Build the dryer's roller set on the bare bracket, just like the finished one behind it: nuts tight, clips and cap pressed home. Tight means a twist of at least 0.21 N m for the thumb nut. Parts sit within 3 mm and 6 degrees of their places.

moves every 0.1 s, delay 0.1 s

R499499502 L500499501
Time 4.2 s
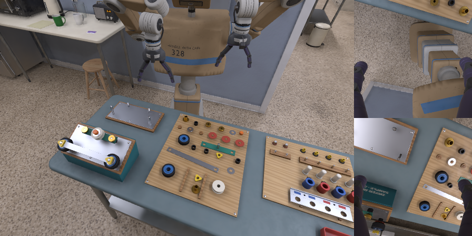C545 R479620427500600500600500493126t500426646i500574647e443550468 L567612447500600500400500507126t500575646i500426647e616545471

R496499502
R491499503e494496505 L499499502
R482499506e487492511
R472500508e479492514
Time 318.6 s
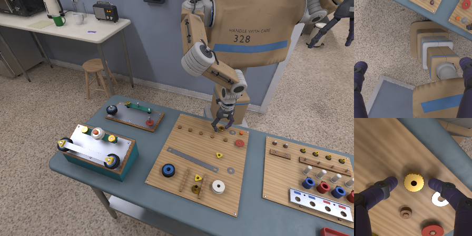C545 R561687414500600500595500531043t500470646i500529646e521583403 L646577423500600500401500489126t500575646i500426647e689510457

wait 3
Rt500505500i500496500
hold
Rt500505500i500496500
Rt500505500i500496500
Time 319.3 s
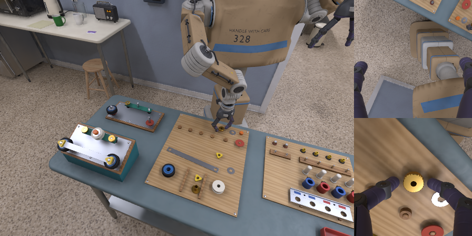C545 R561687414500600500595500531034t500475646i500526646e521583403 L646577423500600500401500489126t500575646i500426647e689510457

Rt500505500i500496500
Rt500505500i500496500
Rt500505500i500496500
Rt500499500i500499500
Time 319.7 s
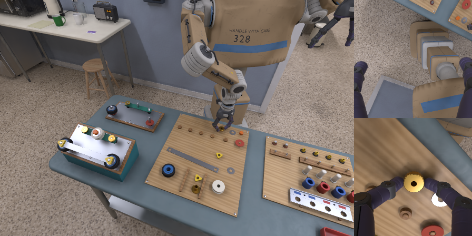C545 R561687414500600500595500531026t500479646i500522647e521583403 L646577423500600500401500489126t500575646i500426647e689510457

Rt500503499i500495499
Rt500507497i500489496
Rt500510496i500485495
hold
Rt500510497
Rt500509497
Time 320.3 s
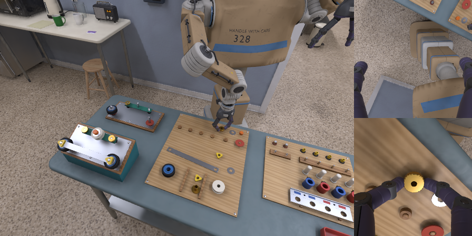C545 R561687414500600500595500531023t500481645i500521646e521583403 L646577423500600500401500489126t500575646i500426647e689510457

R499497501
R499496501
R500494501
R500493501
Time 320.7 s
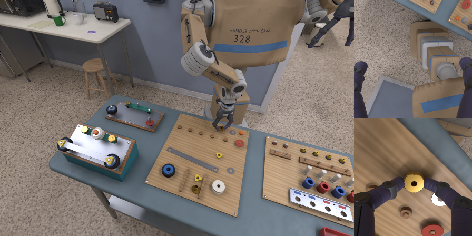C545 R561685414500600500595500531023t500481645i500521646e520582403 L646577423500600500401500489126t500575646i500426647e689510457

R500492501
R499490501e501491498
R499488501
R498487502
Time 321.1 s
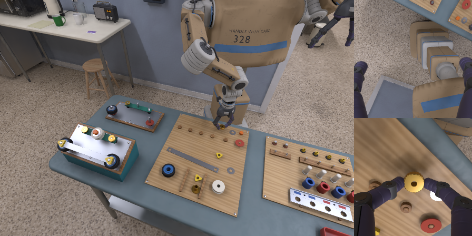C545 R561682414500600500595500531023t500481645i500521646e520579402 L646577423500600500401500489126t500575646i500426647e689511457

R496486502
R495486503
R493486504500498500500
R490486504500495500500
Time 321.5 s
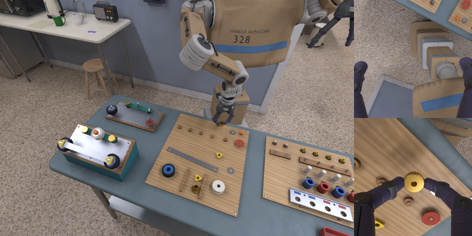C545 R558675415500600500594500533023t500481645i500521646e518574402 L646577423500600500401500489126t500575646i500426647e689510457

R489486505500490500500
R487487506500487500500
R485487506500486500500
R483488507500485500500
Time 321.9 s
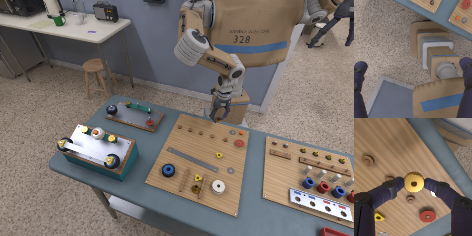C545 R552670417501600499586500551023t500481645i500521646e512570402 L646577423500600500401500489126t500575646i500426647e689510457

R481490507500484500500
R480492507500484501500
R480493507500485501500e485490503
R481494507501485500500 Le500499497
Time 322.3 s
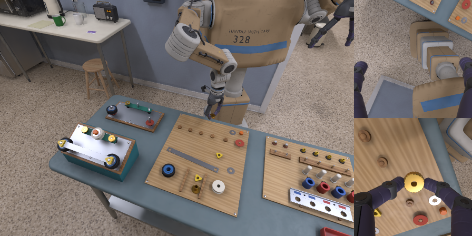C545 R544667420500600499572500570023t500481645i500521646e505566403 L646577423500600500401500489126t500575646i500426647e689511457

R481494506501485500500
R480494505500485501500
R480496507500485501500
R481495506500485500500e474505508
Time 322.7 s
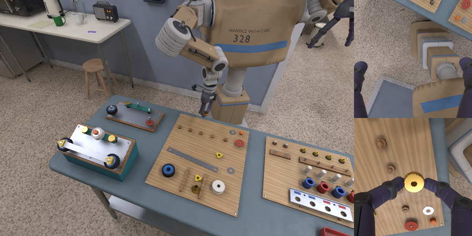C545 R536665422500600500556500583023t500481645i500521646e497563405 L646577423500600500401500489126t500575646i500426647e689510456

R480495507500485500500
R480496507500485500500
R480497507500485500500
R481497507500485500500e476503513
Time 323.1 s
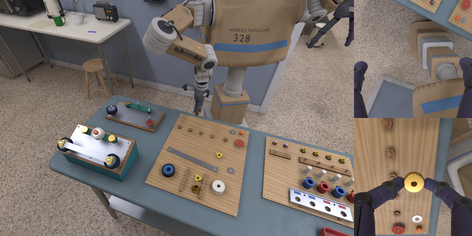C545 R527664424501600500535500594023t500481645i500521646e485565410 L646577423500600500401500489126t500575646i500426647e690510456

R482496507500485501500e475507514 Le498501500
R481496507500485501500
R481497506499485500500
R481498506500485500500
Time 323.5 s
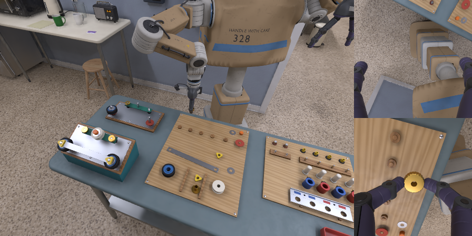C545 R518663427501600500510500600023t500481645i500521646e474567417 L646577423500600500401500489126t500575646i500426647e689510456

R481497506500484500500
R481498507500484501500
R481498507500485501500e481497519
R481498507500485500500e485486517 Le499501499
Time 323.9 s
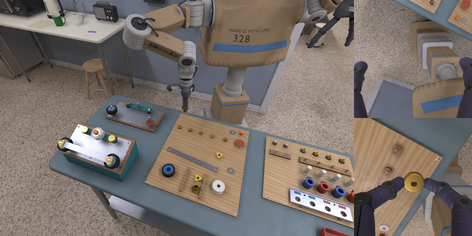C545 R510663429500600500489500599023t500481645i500521646e465567426 L646577423500600500401500489126t500575646i500426647e690509456

R480499507499485500500e489477515
R481498508500485500500e487485519
R481496508500485500500
R481498508500485501500
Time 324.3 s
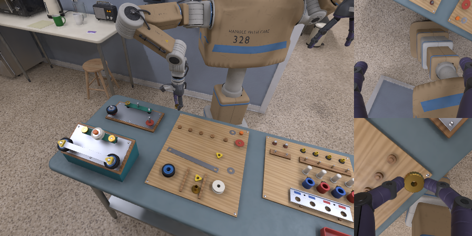C545 R502663432501600500466500594023t500481645i500521646e457561436 L646577423500600500401500489126t500575646i500426647e689511457

R481499507500485501500
R481499507500485500500
R481500508500484500500
R481499508500484501500
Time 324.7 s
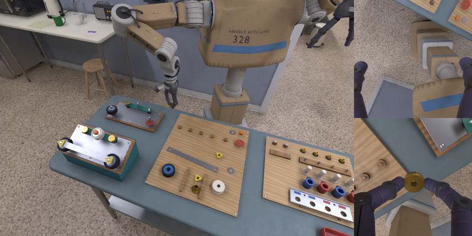C545 R493663435501600500445500583023t500481645i500521646e449568453 L646577423500600500401500489126t500575646i500426647e689511457

R482498508500485501500e492513534
R481499508499485501500e494510534
R480499508499484501500e496506531 Le500499499
R480499509500484501500
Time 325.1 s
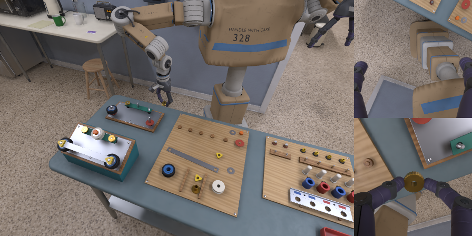C545 R483663439501600500425500566023t500481645i500521646e447573469 L646577423500600500401500489126t500575646i500426647e690510456

R481499509500485501500
R482499507500485501500e500499522
R483500507500486501500e500494517 Le499500499
R485500506500489500500
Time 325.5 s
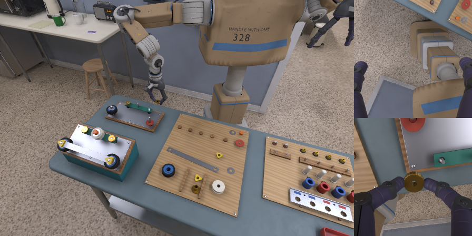C545 R476663441500600500414500550023t500481645i500521646e447573479 L646577423500600500401500489126t500575646i500426647e690510456

R486499506500493500500e501496514
R486499505499496501500 Le499499500
R487501506e501493509
R489501506 Le498502500
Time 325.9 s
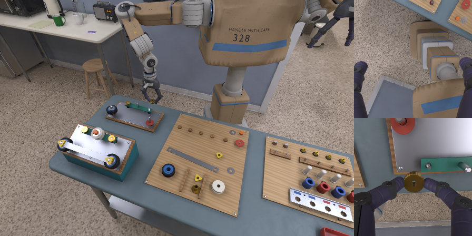C545 R469664444500600500410500544023t500481645i500521646e447572486 L646577423500600500401500489126t500575646i500426647e690510456

R490501505e500492505
R491502505
R493501504500500500500
R494501503
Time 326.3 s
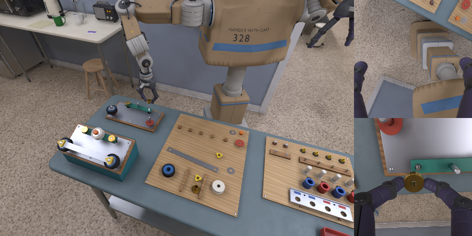C545 R465666445500600500410500544023t500481645i500521646e447569488 L646577423500600500401500489126t500575646i500426647e690510456

R496500503
R497500503
R498500503
R499499502
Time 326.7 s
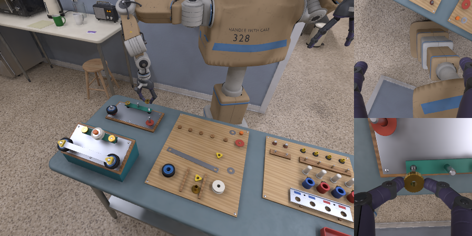C545 R463666446500600500410500544023t500481645i500521646e448569489 L646577423500600500401500489126t500575646i500426647e690510456

hold
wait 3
R502498501
R503498501
hold
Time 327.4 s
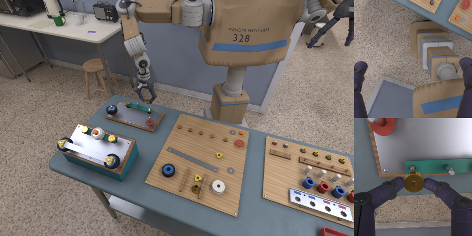C545 R464666446500600500410500544023t500481645i500521646e448569489 L646577423500600500401500489126t500575646i500426647e690510456

hold
hold
R501500502
R501503502
R501504501
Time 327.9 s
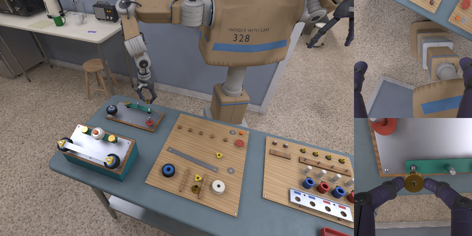C545 R464667446500600500410500544023t500481645i500521646e448569489 L646577423500600500401500489126t500575646i500426647e690510456

R501504501
R501504501
R501503501
R501503502
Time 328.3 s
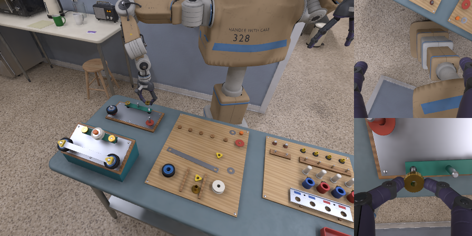C545 R464670446500600500410500544023t500481645i500521646e447570488 L646577423500600500401500489126t500575646i500426647e690510456

R501504502
R501504502
R501504501
R501504501
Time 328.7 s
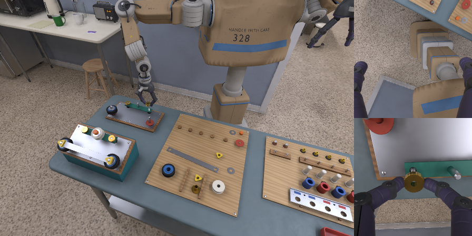C545 R464672446500600500410500544023t500481645i500521646e447570487 L646577423500600500401500489126t500575646i500426647e690510456

R501504501
R501504501
R501504501
R501502501
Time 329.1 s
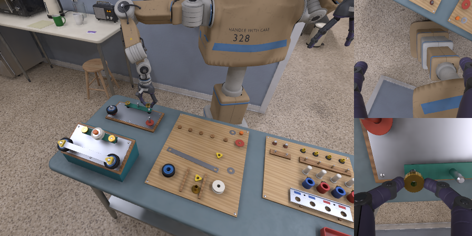C545 R464675446500600500410500544023t500481645i500521646e447570485 L646577423500600500401500489126t500575646i500426647e690510456

R501501501
R501501501
R501501501
R501501501
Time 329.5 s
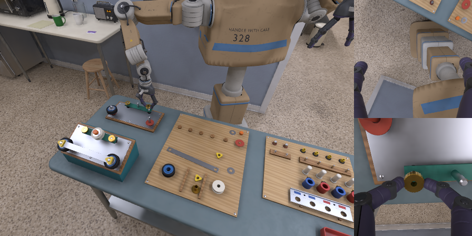C545 R464676446500600500410500544023t500481645i500521646e447570484 L646577423500600500401500489126t500575646i500426647e690510456

R501501501
R501501501
R501501501
R500501501e499497495
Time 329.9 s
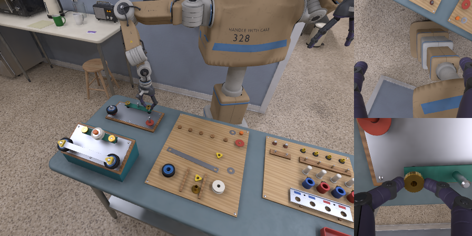C545 R464677446500600500410500544023t500481645i500521646e447570483 L646577423500600500401500489126t500575646i500426647e690510456

R500500501
R501500501
R501500501
R501500501
